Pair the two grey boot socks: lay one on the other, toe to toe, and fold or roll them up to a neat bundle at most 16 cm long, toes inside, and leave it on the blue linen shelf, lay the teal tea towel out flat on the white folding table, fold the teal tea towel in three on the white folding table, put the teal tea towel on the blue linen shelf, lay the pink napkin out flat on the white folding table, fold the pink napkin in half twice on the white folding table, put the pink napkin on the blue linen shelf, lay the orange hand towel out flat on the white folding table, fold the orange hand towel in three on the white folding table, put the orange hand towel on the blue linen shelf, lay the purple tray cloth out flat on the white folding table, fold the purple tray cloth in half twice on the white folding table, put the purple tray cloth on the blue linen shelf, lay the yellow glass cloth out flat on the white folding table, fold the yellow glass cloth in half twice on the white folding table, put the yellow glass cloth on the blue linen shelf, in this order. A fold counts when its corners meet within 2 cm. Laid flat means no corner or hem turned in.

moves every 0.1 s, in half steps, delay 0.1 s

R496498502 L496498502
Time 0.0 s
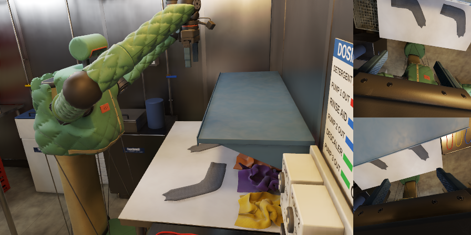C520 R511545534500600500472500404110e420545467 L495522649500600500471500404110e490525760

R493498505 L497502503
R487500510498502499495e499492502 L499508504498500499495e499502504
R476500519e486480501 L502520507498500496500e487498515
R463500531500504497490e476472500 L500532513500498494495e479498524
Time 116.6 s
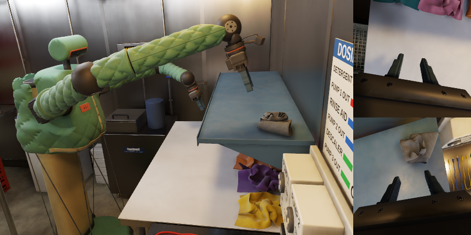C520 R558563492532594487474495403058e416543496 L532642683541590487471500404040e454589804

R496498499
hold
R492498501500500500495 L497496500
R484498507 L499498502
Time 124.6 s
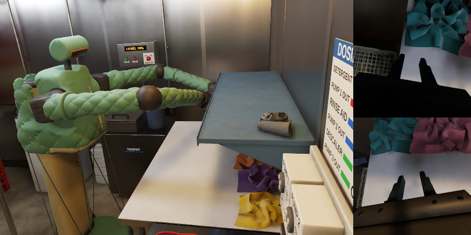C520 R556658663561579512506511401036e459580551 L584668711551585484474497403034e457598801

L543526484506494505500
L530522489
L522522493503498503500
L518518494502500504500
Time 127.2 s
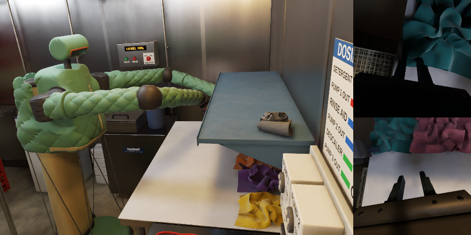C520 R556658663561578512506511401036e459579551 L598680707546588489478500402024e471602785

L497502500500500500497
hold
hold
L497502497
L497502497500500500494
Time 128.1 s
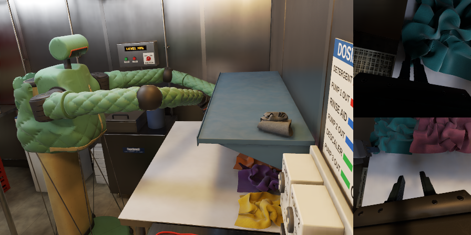C520 R556658663561578512506511401036e459579552 L598680707546588489478500402009e471603785

hold
hold
hold
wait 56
L492492503
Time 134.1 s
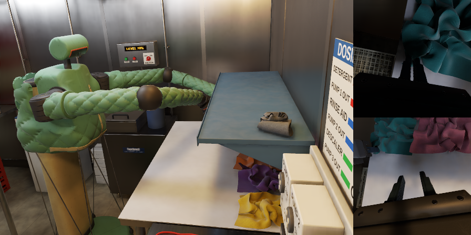C520 R556658663561578512506511401036e459579552 L598680707547588489478500402008e471603785

L485488508
L480480514
L474474518500500497500
L471474522
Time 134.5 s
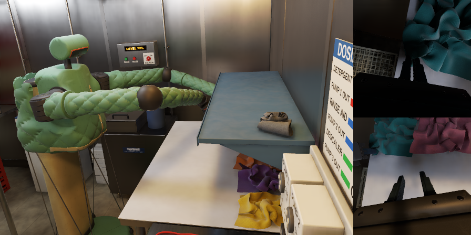C520 R556658663561579512506511401036e459579551 L595678709547588489478500402008e469602788

L469482524
L467488527
L464490530
L462490536
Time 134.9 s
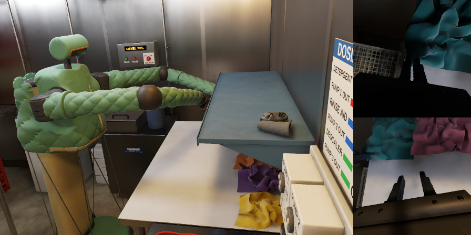C520 R556658663561578512506511401036e459579551 L589675715547587489478500402008e463601795

L458490537500500497500e474496528
L460490534
L467492532
L476496525
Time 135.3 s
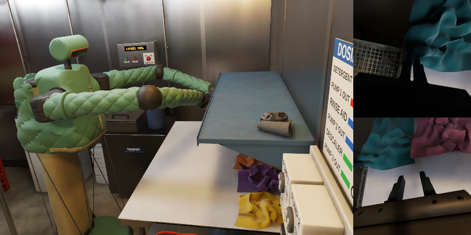C520 R556658663561578512506511401036e459580551 L581674723549587489478500402008e455599803

L484496513
L490496505
hold
hold
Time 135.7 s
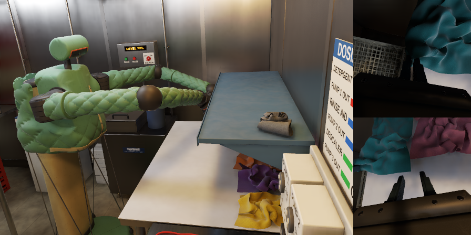C520 R556658663561578512506511401036e459580551 L578674726549587489478500402008e451599806

hold
hold
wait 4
R502504507499502502503
R509512518496504505497
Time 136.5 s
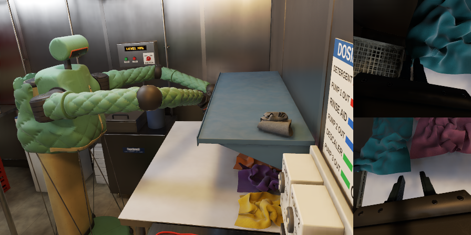C520 R556658663561579512506511401036e459580551 L578674726548587489478500402008e451599806

R518524531494508508500
R527530536491512511497
R530534542490512512500
R530536539490510512500
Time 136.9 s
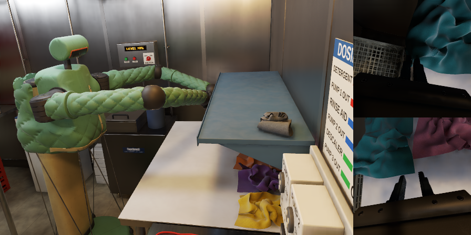C520 R562664670556583504498505400031e462583563 L578674726548587489478500402008e451599806

R526536528492508512500
R523532517495506509500
R515530505498504506500
R510526498499502504500
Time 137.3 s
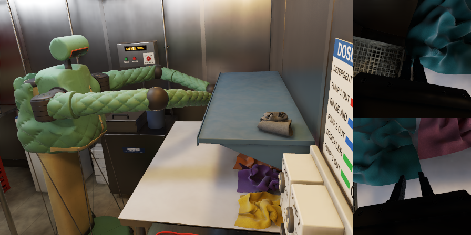C520 R568673676548587496493500400031e464589580 L578674726548587489478500402008e451599806

R508524494500500503500
R504522495500500503500
R504514495
R503508497
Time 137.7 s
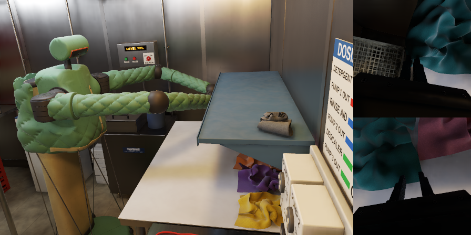C520 R570679676546589496492499400031e464594583 L578674726548587489478500402008e451599806

hold
hold
hold
hold
hold
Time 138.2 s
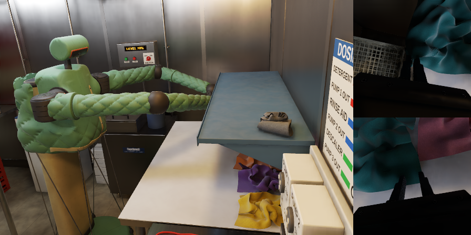C520 R570680675546589496492499400031e464595584 L578674726548587489478500402008e451599806

R498498499
R498500499
R498502499
R500500497
R500500497
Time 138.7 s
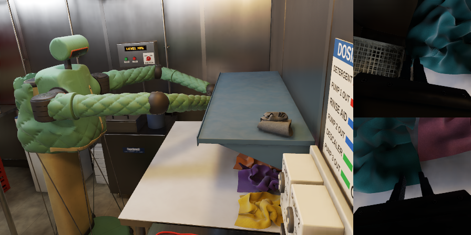C520 R571681675546589496492499400031e464596584 L578674726548587489478500402008e451599806

R498500499502500501497
R498500499502500501496
R498502499500500500509
hold
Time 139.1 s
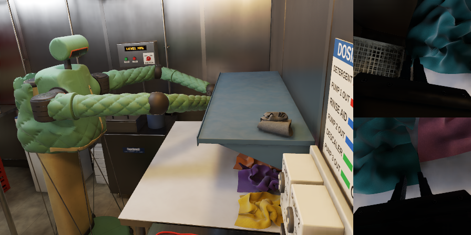C520 R571681675545589496492500400027e464597584 L578674726548587489478500402008e451599806

R498500499500498500497
hold
R497502497500500500500
hold
R497502497500500500494
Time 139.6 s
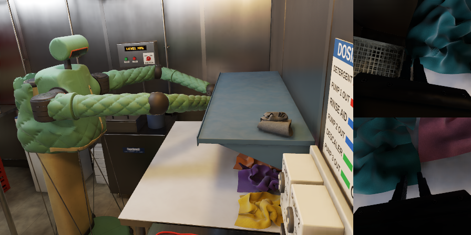C520 R571681675546589497493500400024e464597584 L578674726548587489478500402008e451599806

R496500499
R496502499500500500495
hold
R497502497500500500495
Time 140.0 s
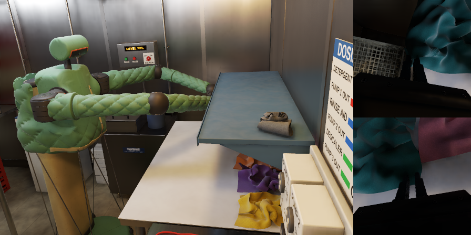C520 R571681675546589497493500400014e464597584 L578674726548587489478500402008e451599806

hold
R496500499500500500497
hold
R498502499
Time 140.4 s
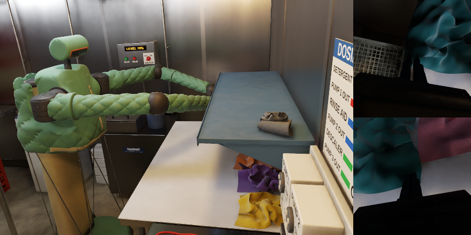C520 R571681675546589497492500400001e464597584 L578674726548587489478500402008e451599806

hold
R496500499
hold
hold
R497502497
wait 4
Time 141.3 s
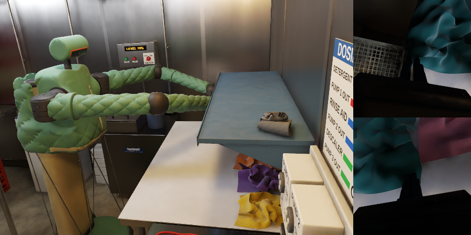C520 R571681675546589497492500400001e464597584 L578674726548587489478500402008e451599806

hold
hold
R496500499
R496502499
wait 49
R496492499500500503506
R494488500499498504512
R495484503499498507500
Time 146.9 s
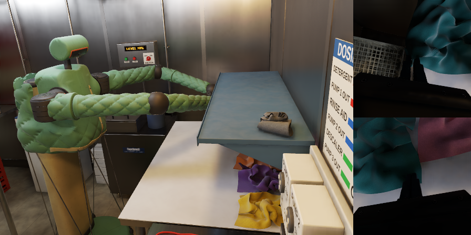C520 R571680675545589497493500400001e464596584 L578674726548587489478500402008e451599806

R493484505499498510517
R492486506499498510500
R494492508502500510514
R495496512501500511500
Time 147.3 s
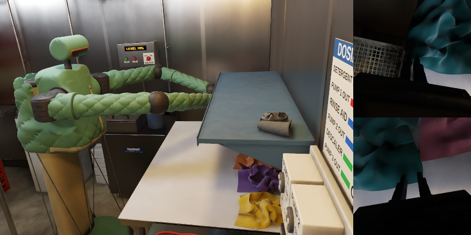C520 R571678677539592497494499400035e464596586 L578674726548587489478500402008e451599806

R497498513501500511509
R497498513501500511500
R495498509501500508500
R495498506500500506500
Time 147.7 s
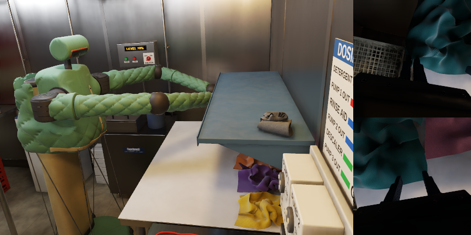C520 R571678680530595498494499400047e464598592 L578674726548587489478500402008e451599806

R498500499500500503500
R498504499500500503500
R498508499
R497506500
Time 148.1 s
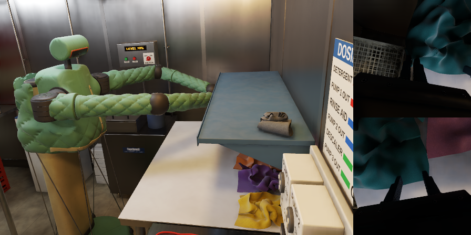C520 R571680680527596498494499400047e464600594 L578674726548587489478500402008e451599806

R496504499500500500500
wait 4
R496498499
R498500499
hold
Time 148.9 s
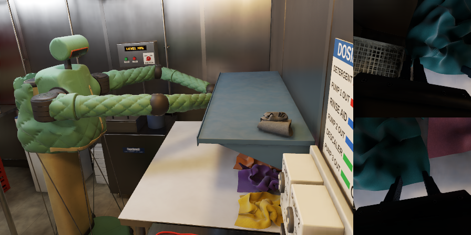C520 R571681680527596498494499400047e464601595 L578674726548587489478500402008e451599806

R496502499
hold
hold
R497502497
R497502497500500500493
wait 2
